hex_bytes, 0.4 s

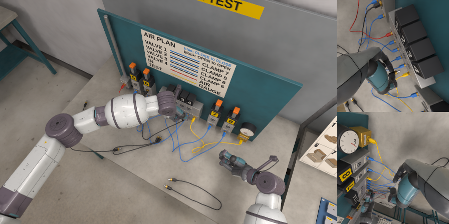R 209 972 296, -76 4 65, 3 100 -2, 8, tips 24 38 133, 26 79 136, 9 54 93. L 53 1018 496, 69 71 -12, 64 -68 -35, 0, tips 25 -44 133, 28 -70 136, 9 -56 78. Base. Camera 1949, -3 88 47, 100 3 0

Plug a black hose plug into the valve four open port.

800800800800800800ED58008008008008008008008008008367F48067F37FE811FFF7FD8468207EE7CD816800800800800800800
